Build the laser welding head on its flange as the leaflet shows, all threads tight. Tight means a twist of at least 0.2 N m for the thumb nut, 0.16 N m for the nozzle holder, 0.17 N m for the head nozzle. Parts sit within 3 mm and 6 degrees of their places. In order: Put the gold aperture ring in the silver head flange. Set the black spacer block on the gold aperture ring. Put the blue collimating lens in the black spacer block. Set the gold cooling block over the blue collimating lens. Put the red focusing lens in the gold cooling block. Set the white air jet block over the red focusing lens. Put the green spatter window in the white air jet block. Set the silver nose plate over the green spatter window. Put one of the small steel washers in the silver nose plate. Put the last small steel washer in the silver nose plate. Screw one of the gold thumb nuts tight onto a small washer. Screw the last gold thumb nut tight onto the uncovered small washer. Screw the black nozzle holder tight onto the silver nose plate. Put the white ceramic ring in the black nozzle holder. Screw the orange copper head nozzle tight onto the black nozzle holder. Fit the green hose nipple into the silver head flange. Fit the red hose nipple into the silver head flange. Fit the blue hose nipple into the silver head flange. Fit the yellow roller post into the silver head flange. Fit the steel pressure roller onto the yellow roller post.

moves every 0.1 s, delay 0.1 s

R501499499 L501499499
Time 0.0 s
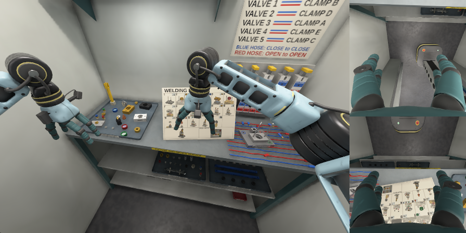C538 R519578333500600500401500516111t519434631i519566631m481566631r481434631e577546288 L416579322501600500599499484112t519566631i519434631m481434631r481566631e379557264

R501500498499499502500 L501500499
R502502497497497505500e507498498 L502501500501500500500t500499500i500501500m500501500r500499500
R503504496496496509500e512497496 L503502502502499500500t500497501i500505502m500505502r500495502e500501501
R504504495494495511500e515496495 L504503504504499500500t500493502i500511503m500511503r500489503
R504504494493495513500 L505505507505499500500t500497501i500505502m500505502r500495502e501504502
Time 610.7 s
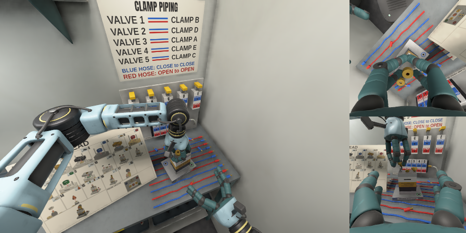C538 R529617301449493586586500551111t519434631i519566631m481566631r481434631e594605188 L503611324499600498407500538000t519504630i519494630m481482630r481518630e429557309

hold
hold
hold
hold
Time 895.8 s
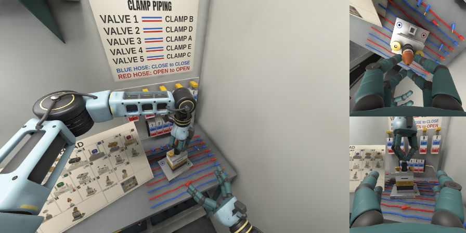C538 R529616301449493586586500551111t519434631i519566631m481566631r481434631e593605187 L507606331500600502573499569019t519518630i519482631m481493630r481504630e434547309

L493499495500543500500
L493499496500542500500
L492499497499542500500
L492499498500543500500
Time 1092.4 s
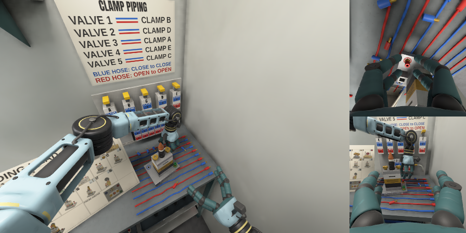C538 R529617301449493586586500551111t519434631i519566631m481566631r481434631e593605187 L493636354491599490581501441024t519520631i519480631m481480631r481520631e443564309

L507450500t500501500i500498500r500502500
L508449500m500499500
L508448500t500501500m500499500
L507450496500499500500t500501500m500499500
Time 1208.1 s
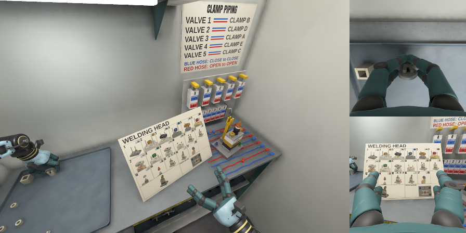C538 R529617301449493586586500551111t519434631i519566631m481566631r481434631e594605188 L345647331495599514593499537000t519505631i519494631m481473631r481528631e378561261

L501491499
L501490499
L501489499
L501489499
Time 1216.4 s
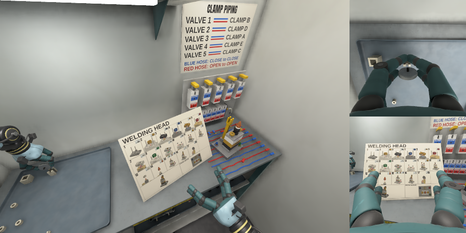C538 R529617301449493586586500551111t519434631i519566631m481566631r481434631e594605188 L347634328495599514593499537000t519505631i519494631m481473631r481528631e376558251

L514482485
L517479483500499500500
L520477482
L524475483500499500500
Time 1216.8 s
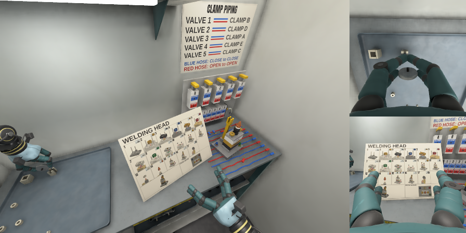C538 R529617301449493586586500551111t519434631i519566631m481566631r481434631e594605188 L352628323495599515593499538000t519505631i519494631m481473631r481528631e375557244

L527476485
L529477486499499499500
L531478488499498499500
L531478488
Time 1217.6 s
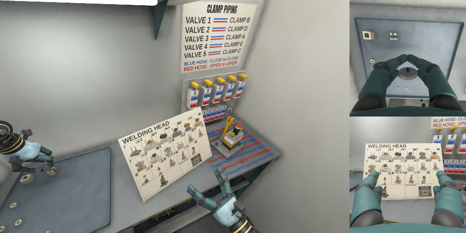C538 R529617301449493586586500551111t519434631i519566631m481566631r481434631e594605188 L370614316494599515592499540000t519505631i519494631m481473631r481528631e376556232

L532478488499498500500
L532477488
L532477488
L532477488499499499500
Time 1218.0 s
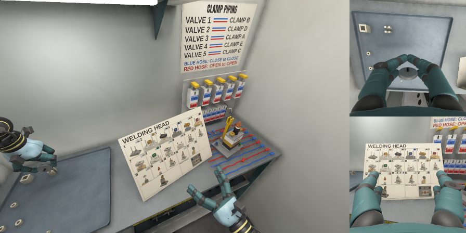C538 R529617301449493586586500551111t519434631i519566631m481566631r481434631e594605188 L379607312494599514591500542000t519505631i519494631m481473631r481528631e376555229

L532477489500499499500e501503497
L533478490500499499500
L533479491500499499500
L534481492499499499500
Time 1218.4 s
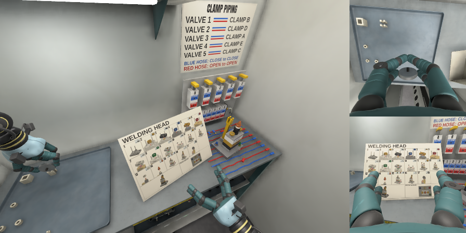C538 R529616301449493586586500551111t519434631i519566631m481566631r481434631e594605188 L389600309494599515590499543000t519505631i519494631m481473631r481528631e376555228

L533483494
L525488496499499500500
L515493498
hold
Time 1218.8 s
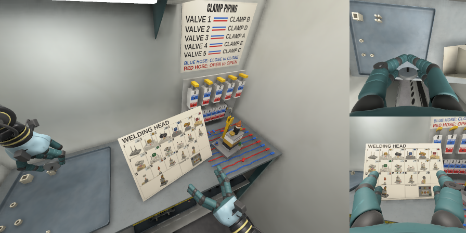C538 R529616301449493586586500551111t519434631i519566631m481566631r481434631e594605188 L397595308494599514590500544000t519505631i519494631m481473631r481528631e376554230

hold
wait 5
L501499499
hold
hold
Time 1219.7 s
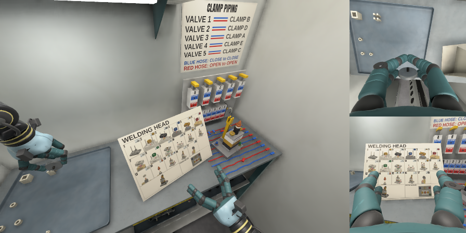C538 R529616301449493586586500551111t519434631i519566631m481566631r481434631e594605188 L398595308494599514590499544000t519505631i519494631m481473631r481528631e376554230

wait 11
L512494499
L523489499500499500500
L532485498
L535484499500498500500
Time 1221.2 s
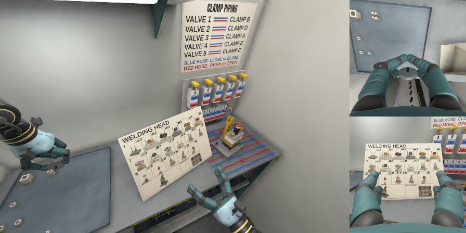C538 R529616301449493586586500551111t519434631i519566631m481566631r481434631e594605188 L403593308494599514590499544000t519505631i519494631m481473631r481528631e376554233

L536484499
L537483499
L537483499500499499500
L537484499
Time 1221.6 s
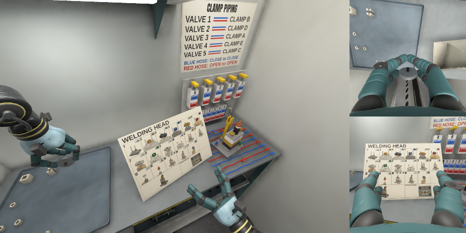C538 R529616301449493586586500551111t519434631i519566631m481566631r481434631e594605188 L414588308494599514589499546000t519505631i519494631m481473631r481528631e375554241

L537484499500499499500
L537485499500499500500
L537487500
L537489501500499500500
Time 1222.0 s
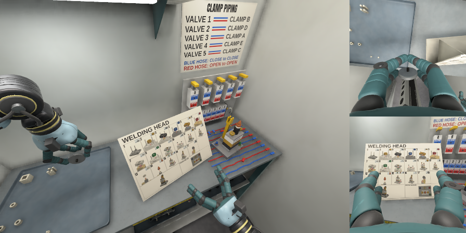C538 R529616301449493586586500551111t519434631i519566631m481566631r481434631e594605188 L425583308493599514588499547000t519505631i519494631m481473631r481528631e376554252

L538492503e509494540
L538494504500498499500
L539496504
L540498504e517495543
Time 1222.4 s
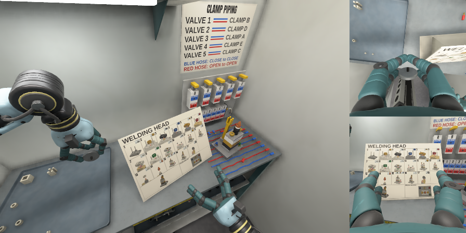C538 R529618301449493586586500551111t519434631i519566631m481566631r481434631e594605188 L437583309493599514588499548000t519505631i519494631m481473631r481528631e379553265

Re500501500 L540498505499499500500
L540498506e522493541
L539497506500499499500
L539496505
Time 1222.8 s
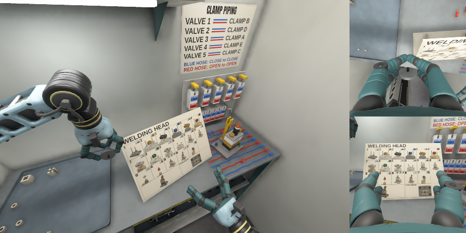C538 R529618301449493586586500551111t519434631i519566631m481566631r481434631e593606188 L450583311493599513587500549000t519505631i519494631m481473631r481528631e386553278

L539498504501498500500
L539500504e528491532
L539501504e528488529
L539502503500499499500
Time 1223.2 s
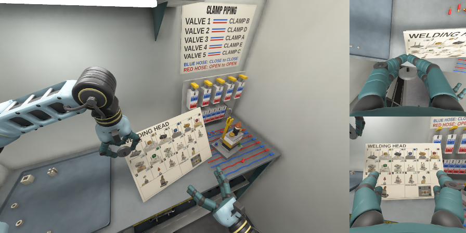C538 R529618301449493586586500551111t519434631i519566631m481566631r481434631e593605188 L462582313493599513586500551000t519505631i519494631m481473631r481528631e394550289

L540501503500499499500e530485524
L540502503e530483522
L539502504500499499500
L537502504
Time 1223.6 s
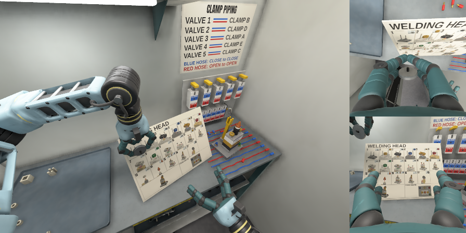C538 R529618301449493586586500551111t519434631i519566631m481566631r481434631e593605188 L473583314493599512586500552000t519505631i519494631m481473631r481528631e404545296

L534503505501499499500
L531503504
L526502503501499500500
L522501502500499500500
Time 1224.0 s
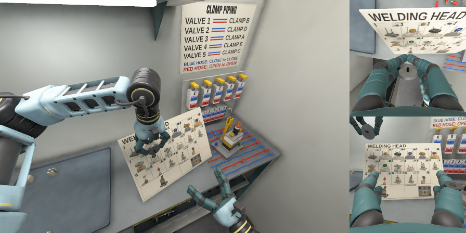C538 R529618301449493586586500551111t519434631i519566631m481566631r481434631e593605188 L483584316493599513585500552000t519505631i519494631m481473631r481528631e413544301

L517500501
L513500501
L508500500
hold
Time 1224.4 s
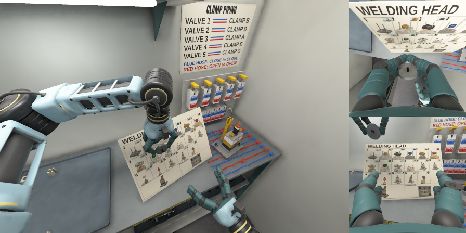C538 R529618301449493586586500551111t519434631i519566631m481566631r481434631e593605188 L488585317492599512585500553000t519505631i519494631m481473631r481528631e417543304

hold
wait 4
L498500499
hold
hold
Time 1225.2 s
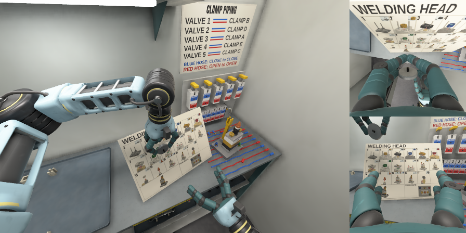C538 R529618301449493586586500551111t519434631i519566631m481566631r481434631e593605188 L488585317493599513585500553000t519505631i519494631m481473631r481528631e417543304

hold
hold
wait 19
B501498500
B504492500
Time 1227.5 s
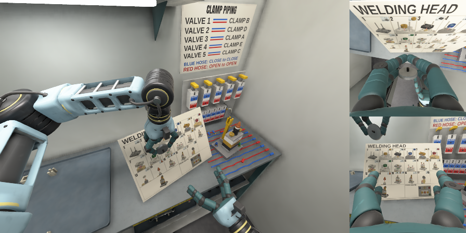C538 R529618301449493586586500551111t519434631i519566631m481566631r481434631e594605188 L488585317493599513585499553000t519505631i519494631m481473631r481528631e418543304

B509483500
B515472500
B521463501
B525455501
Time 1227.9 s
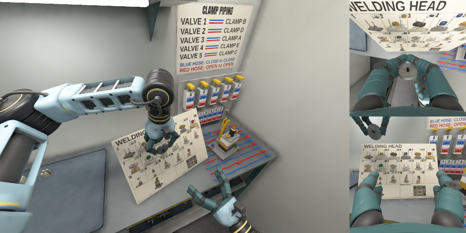C538 R530618301449493586586500551111t519434631i519566631m481566631r481434631e595605188 L489585317493599513585499553000t519505631i519494631m481473631r481528631e419543304

L503499500500500500500 B528448501
B531443500
B532441500
L501499499 B532441501
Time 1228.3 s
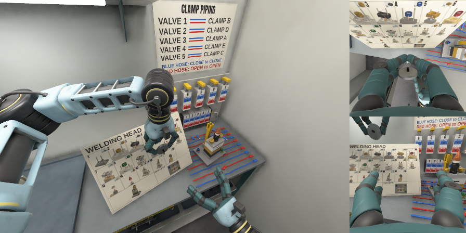C538 R529618301449493586586500551111t519434631i519566631m481566631r481434631e593605188 L488585317493599513585499553000t519505631i519494631m481473631r481528631e417543304

B532443501
B530446501
B527451500
B523458500
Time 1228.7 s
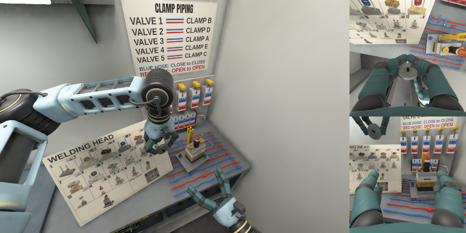C538 R529618301449493586586500551111t519434631i519566631m481566631r481434631e592605187 L488585317493599513585500553000t519505631i519494631m481473631r481528631e416543303

B518466500
B513476501
B507486501
hold
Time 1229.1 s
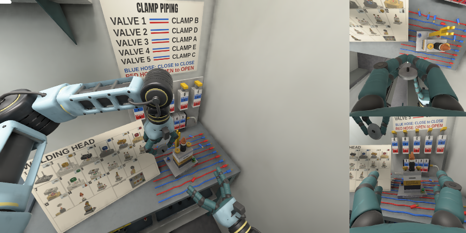C538 R528618300449493586586500551111t519434631i519566631m481566631r481434631e591605187 L487585316493599513585500553000t519505631i519494631m481473631r481528631e415543303

hold
hold
hold
hold
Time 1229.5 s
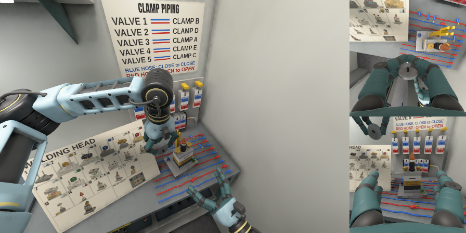C538 R529618301449493586586500551111t519434631i519566631m481566631r481434631e594605188 L488585317493599513585499553000t519505631i519494631m481473631r481528631e418543304

hold
hold
hold
hold
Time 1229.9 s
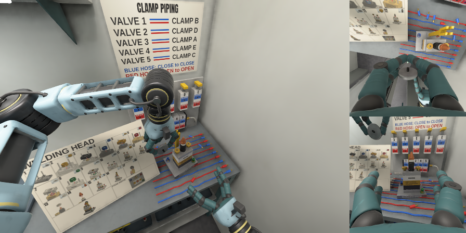C538 R529618301449493586586500551111t519434631i519566631m481566631r481434631e593605188 L488585317493599513585499553000t519505631i519494631m481473631r481528631e417543304

hold
hold
hold
hold
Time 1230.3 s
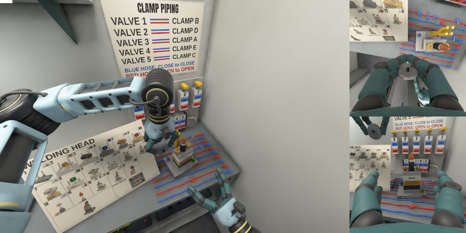C538 R529618301449493586586500551111t519434631i519566631m481566631r481434631e593605188 L488585317493599513585499553000t519505631i519494631m481473631r481528631e417543304

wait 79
L500500501
L501500503e501495499
L502500506
L503500509e503491499
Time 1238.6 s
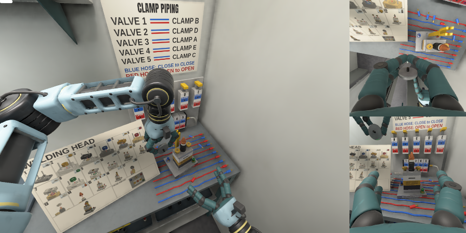C538 R529618301449493586586500551111t519434631i519566631m481566631r481434631e593605188 L489585318493599513585499553000t519505631i519494631m481473631r481528631e418542303

L504500512
L504501515
L505501517
L505502519
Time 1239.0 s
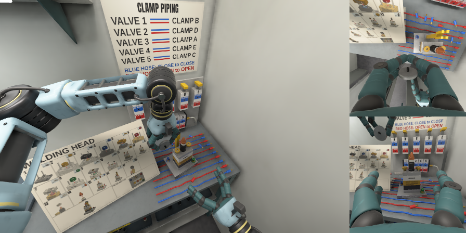C538 R529618301449493586586500551111t519434631i519566631m481566631r481434631e593605188 L490585322493599512585500553000t519505631i519494631m481473631r481528631e419541304

L506503520
L507503521
L508503522
L508503523
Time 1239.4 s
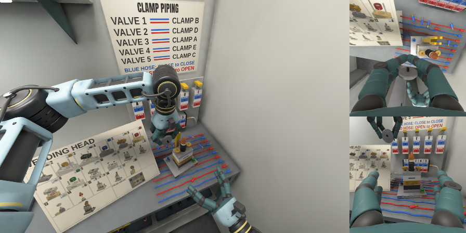C538 R529618301449493586586500551111t519434631i519566631m481566631r481434631e593605188 L492586330493599512585500553000t519505631i519494631m481473631r481528631e422542305

L508503523500499499500
L507503523
L506503523
L506502524
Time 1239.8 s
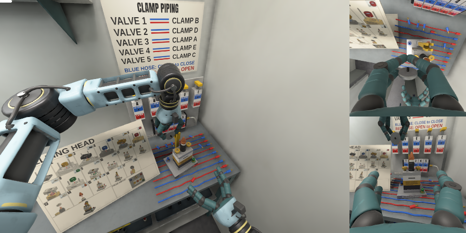C538 R529618301449493586586500551111t519434631i519566631m481566631r481434631e593605187 L494587337493599511584500554000t519505631i519494631m481473631r481528631e426543306

L506502523
L507502523
L508503522
L508504522
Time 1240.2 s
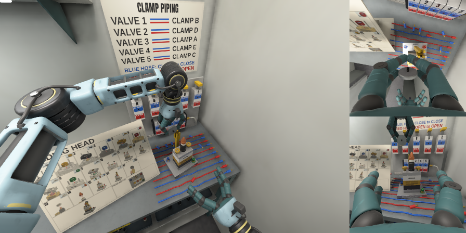C538 R529618301449493586586500551111t519434631i519566631m481566631r481434631e593605187 L497588345493599511584500554000t519505631i519494631m481473631r481528631e431543308

L508506520
L508509518
L507511514
L506513511
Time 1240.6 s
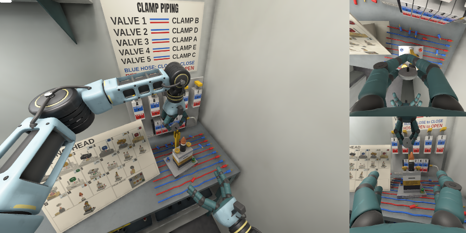C538 R529618301449493586586500551111t519434631i519566631m481566631r481434631e593605187 L499591351493599511584500554000t519505631i519494631m481473631r481528631e436545309

L505512509
L504511507
L503508505
L502506503
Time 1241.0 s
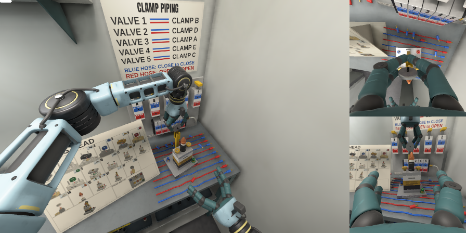C538 R529618301449493586586500551111t519434631i519566631m481566631r481434631e593605187 L501595354493599512584499554000t519505631i519494631m481473631r481528631e439546309

hold
hold
hold
hold
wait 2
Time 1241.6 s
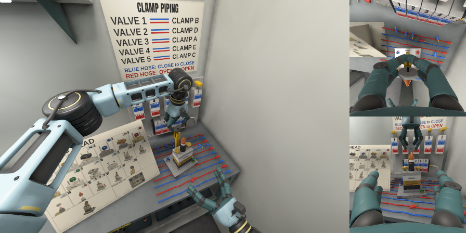C538 R529618301449493586586500551111t519434631i519566631m481566631r481434631e593605187 L501596354493599512584499554000t519505631i519494631m481473631r481528631e439547309

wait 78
L499499499500499500500
L499500499500498500500
L499501499
L499502499
L499503499
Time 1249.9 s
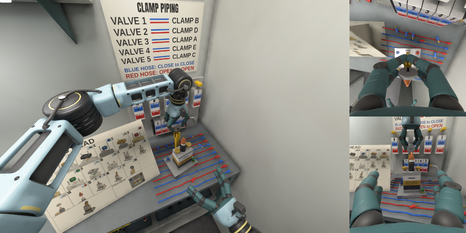C538 R529618301449493586586500551111t519434631i519566631m481566631r481434631e593605187 L501596354493599512583499555000t519505631i519494631m481473631r481528631e439547309

L499503499
L499503499
L499503499
L499503499
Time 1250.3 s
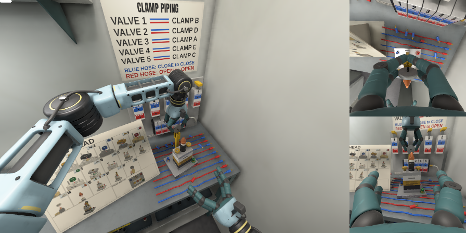C538 R529618301449493586586500551111t519434631i519566631m481566631r481434631e593605187 L501597354493599512583499555000t519505631i519494631m481473631r481528631e439547309

L499504499
L499505499
L498505499
L498505499
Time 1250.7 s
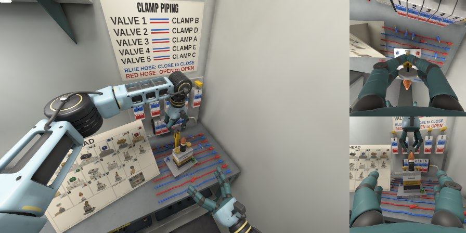C538 R529618301449493586586500551111t519434631i519566631m481566631r481434631e593605187 L501599354493599512583499555000t519505631i519494631m481473631r481528631e439548309

L499505499
L499505499
L499504499
L499504499
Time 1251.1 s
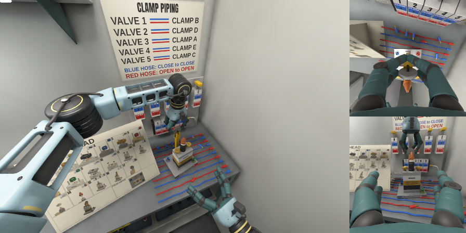C538 R529618301449493586586500551111t519434631i519566631m481566631r481434631e593605187 L501601354493599512583499555000t519505631i519494631m481473631r481528631e439549309

L499503499
hold
hold
hold
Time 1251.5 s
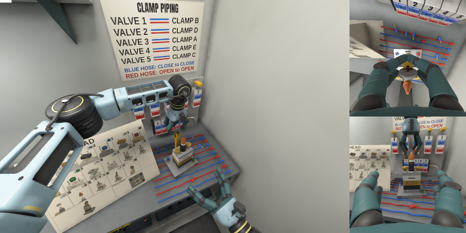C538 R529618301449493586586500551111t519434631i519566631m481566631r481434631e593605187 L501602355493599512583499555000t519505631i519494631m481473631r481528631e439549309

hold
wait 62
L500499498501500500500
L500500498502500501500
L500500498
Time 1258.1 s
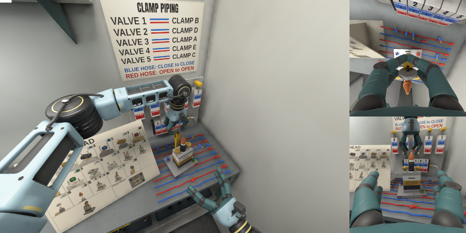C538 R529618301449493586586500551111t519434631i519566631m481566631r481434631e593605187 L501602354493599512583499555000t519505631i519494631m481473631r481528631e439549309

L500500498
L500500498
hold
L500501498
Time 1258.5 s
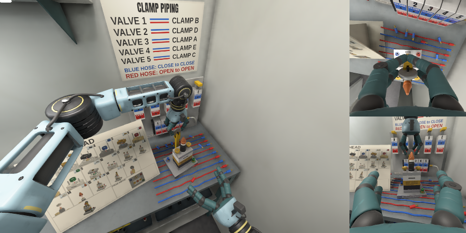C538 R529618301449493586586500551111t519434631i519566631m481566631r481434631e593605187 L501602354492599513583499555000t519505631i519494631m481473631r481528631e439549309

hold
L499501499
L499502499
L499502499
